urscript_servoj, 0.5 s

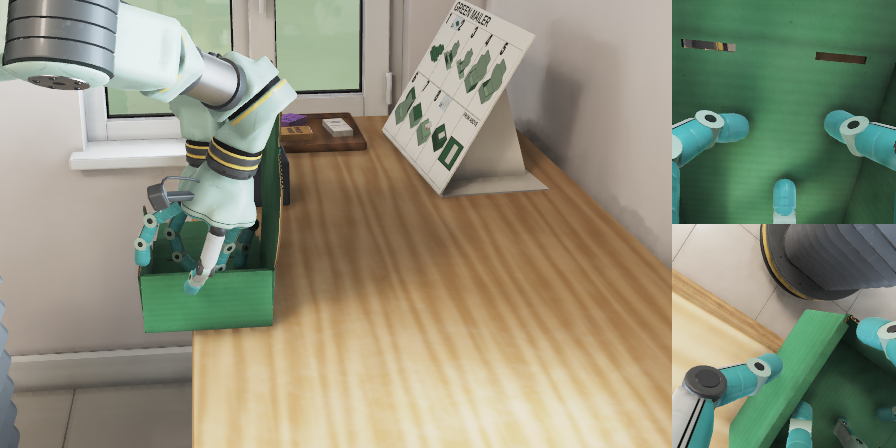R joints 97 28 -118 85 145 -87 -24, 476 -149 857, -33 12 -94, -8 99 15, 66, tips 0 -10 147, 56 32 147, -33 37 156. L joints 70 16 -84 87 -144 109 71, 505 32 796, 1 0 -100, 82 57 1, 60, tips 0 40 146, 31 -18 145, -33 -19 145. Torso joints 338. Base. Camera 495 -1341 1355, 12 93 -34, 99 -13 0
servoj([1.6943, 0.4847, -2.0650, 1.4811, 2.5256, -1.5150, -0.4275]) # right
rq_move(136) # right
set_thumb([0.000, -0.010, 0.147]) # right
set_index([0.056, 0.032, 0.147]) # right
set_middle([-0.033, 0.037, 0.156]) # right
servoj([1.2288, 0.2716, -1.4615, 1.5198, -2.5210, 1.8978, 1.2312]) # left
rq_move(146) # left
set_thumb([0.000, 0.040, 0.146]) # left
set_index([0.031, -0.018, 0.145]) # left
set_middle([-0.033, -0.019, 0.145]) # left
set_torso([0.338])
set_base([0.000, 0.000, 0.0000])

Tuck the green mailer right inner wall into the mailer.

servoj([1.6977, 0.4819, -2.0767, 1.4783, 2.5075, -1.4423, -0.3113]) # right
rq_move(138) # right
set_thumb([0.000, -0.010, 0.146]) # right
set_index([0.055, 0.032, 0.147]) # right
set_middle([-0.034, 0.033, 0.157]) # right
servoj([1.2132, 0.2697, -1.4673, 1.5057, -2.5214, 1.8889, 1.2275]) # left
rq_move(128) # left
set_thumb([0.000, 0.043, 0.146]) # left
set_index([0.037, -0.022, 0.146]) # left
set_middle([-0.037, -0.021, 0.146]) # left
set_base([0.000, 0.000, -0.0002])
